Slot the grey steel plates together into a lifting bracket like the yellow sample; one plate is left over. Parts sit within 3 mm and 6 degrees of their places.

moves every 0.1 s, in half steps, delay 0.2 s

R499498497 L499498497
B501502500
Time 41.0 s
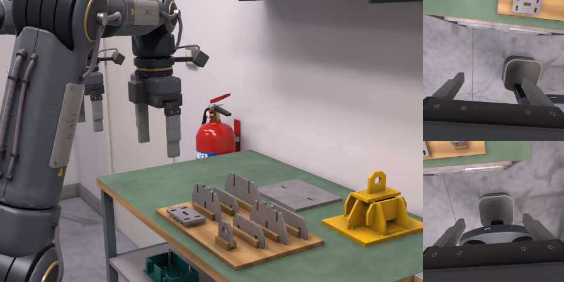C514 R474569504500600500551500414110e454505428 L426579594500600500550500414110e373508537

B505508500
R498500499 B510517500
B516526500
B520534500
B524540500
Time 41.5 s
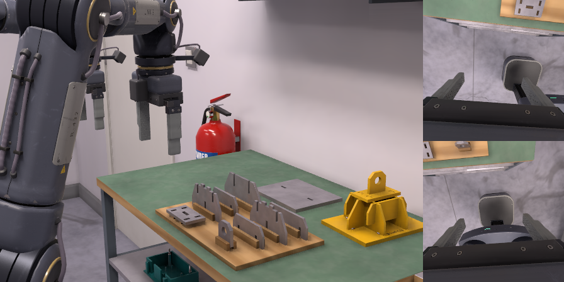C514 R474569509500600500551500414110e454505432 L426578599500600500550500414110e373508541

B528546500
B532552500
B534555500
B535558500
B535559500
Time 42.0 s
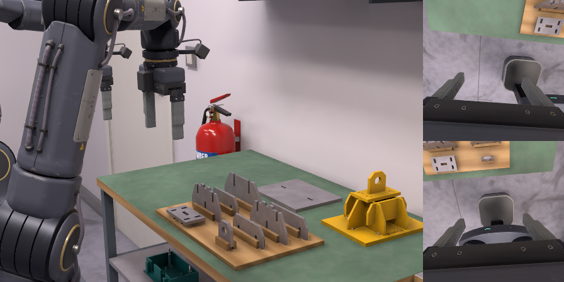C514 R475569537500600500551500414110e455505458 L426579627500600500550500414110e374508567

B536560500
B535557500
B533554500
B530550500
B528547500
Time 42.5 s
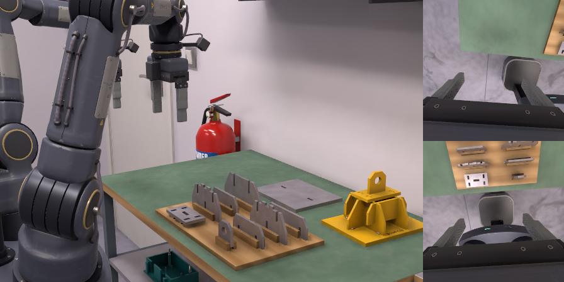C514 R475569575500600500551500414110e455505495 L427579665500600499550500414110e374508604

B523540500
B519533500
B516526500
B510516500
B505508500
